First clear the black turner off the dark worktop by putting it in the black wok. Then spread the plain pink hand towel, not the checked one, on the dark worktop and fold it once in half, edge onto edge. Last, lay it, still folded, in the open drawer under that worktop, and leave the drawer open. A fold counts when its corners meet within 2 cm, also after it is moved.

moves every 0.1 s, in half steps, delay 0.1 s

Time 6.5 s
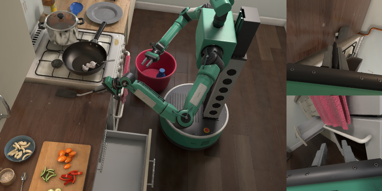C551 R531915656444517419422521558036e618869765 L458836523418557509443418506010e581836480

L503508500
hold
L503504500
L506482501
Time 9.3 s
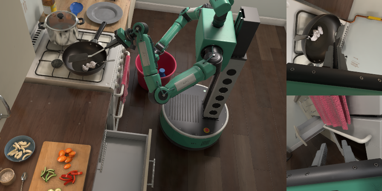C551 R531915656444517419422521558036e618869765 L472787566420560493440420495006e547816505

L519500599502486499500e463442558
L516502592500486500500e475426545
L510518574500490500500e484440533
L504534554500492497500e492456520
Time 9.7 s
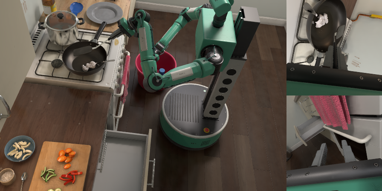C551 R531915657444517419422521558036e618869765 L475789587422561485440421489006e539805518

L497554534502496496500e499472508
L493562522504498495500e502490499
L494556512501500494500e498512501
L495546506501500494500e496520505
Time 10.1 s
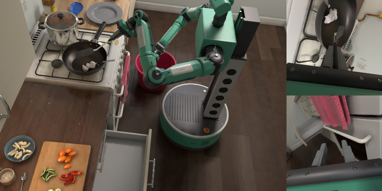C551 R531915657444517419422521558036e618869765 L474800594425564483438423486006e538799520

L496538505
L497530500500498497500
L499526498500498497500
L499524498500500497500
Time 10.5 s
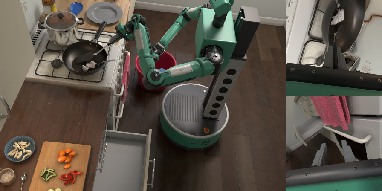C551 R531915657444517419422521558036e618869765 L472808595428567483435426485006e537802521

hold
L500508497
hold
hold
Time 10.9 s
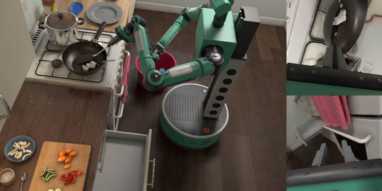C551 R531915657444517419422521558036e618869765 L472811595427566483436425485007e538804520

L502498499500500500500
hold
hold
hold
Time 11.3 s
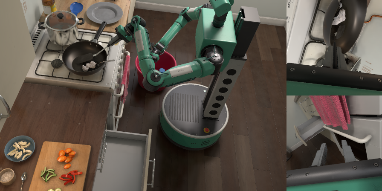C551 R531915657444517419422521558036e618869765 L472810595426565483437424486006e538804520

hold
L502498499500500500500
hold
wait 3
L502498499500500500529
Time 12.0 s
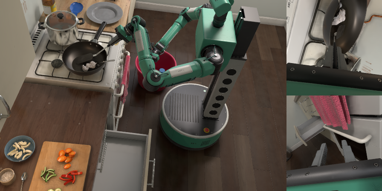C551 R531915657444517419422521558036e618869765 L472810595426565483437424486006e538804520

hold
hold
hold
L517488503502500496500
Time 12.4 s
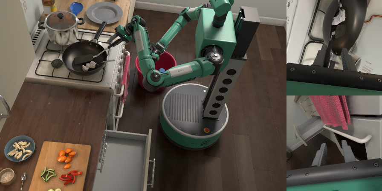C551 R531915657444517419422521558036e618869765 L472810595426565483436424486035e538804520

L542468507503500493500e501468502
L564450511e508434494
L573444507e515422490
L576456493496510498500e530424469
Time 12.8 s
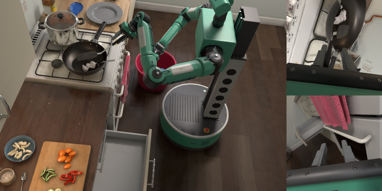C551 R531915657444517419422521558036e618869765 L481804597428567483434426485035e538797520

L579482469488526494500e545452439
L584502446483538490500
L584514436481544487500
L577524436479546491500
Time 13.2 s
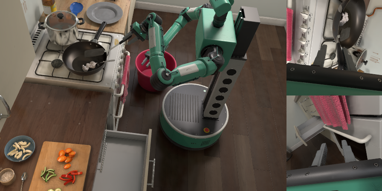C551 R531915657444517419421521558036e618869765 L498801589428569491430429505035e547787508

L562542442477546499500
L542562446477546506500
L523580449476544512500
L511592453476544515500
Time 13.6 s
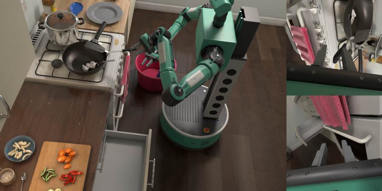C551 R531915657444517419422521558036e618869765 L509811577427568504438432539035e562795489

L509596457477546516500
L510596456475546517500
L510594456477546519500
L512594458477546519500
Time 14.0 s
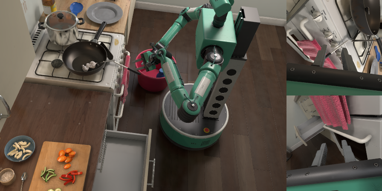C551 R531915656444517419422521558036e618869765 L510829569423562516461435565035e584806474

L512596458475546517500
L510596459477546516500
L510598461477546516500
L507596468479544519500
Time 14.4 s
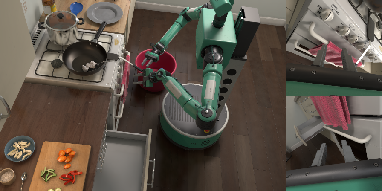C551 R531915656444517419422521558036e618869765 L512852559424556533498446584035e606810467

L501590480483538524500
L496582488488530525500
L498566494493524522500
L499550498493520517500
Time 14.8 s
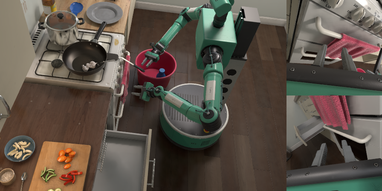C551 R531915656444517419422521558036e618869765 L512869555425549546525458587035e612811465

L499542498493516515500
L496540498495514513500
L496540498496514515500
L497538500496514515500
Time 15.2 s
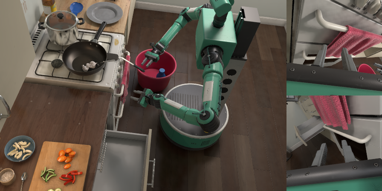C551 R531915656444517419422521558036e618869765 L512880554427542554542466584035e610814466

L499538498495514513500e486522505
L499538498495514513500e485522506
L499536498495514513500e485522506
L499542498495516513500e480520507
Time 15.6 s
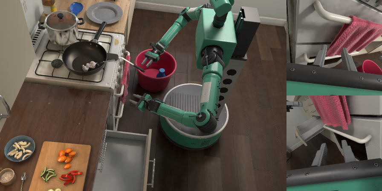C551 R531915656444517419422521558036e618869765 L511889554429537560554473580035e607818467

L497554500493520517500e466524511
L498570497492526523500
L498582497490530527500
L498594497488534531500
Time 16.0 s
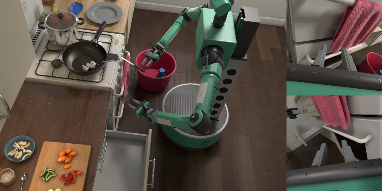C551 R531915656444517419422521558036e618869765 L510902553434530569568486571035e601824469

L499582498488528525500
L502546499495516513500
hold
L503496500498500501500
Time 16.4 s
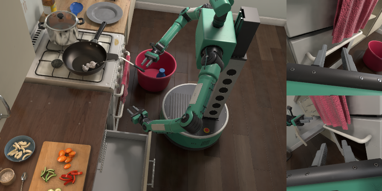C551 R531915656444517419422521558036e618869765 L510916552442525578580500560035e592833474

hold
hold
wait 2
L498498501
hold
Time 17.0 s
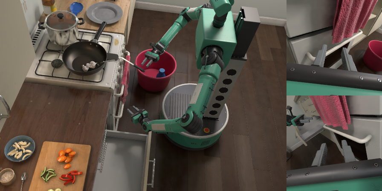C551 R531915656444517419422521558036e618869765 L510916552442526577580500560035e592833474

hold
hold
L518468515527488479514
L534440527556474458500
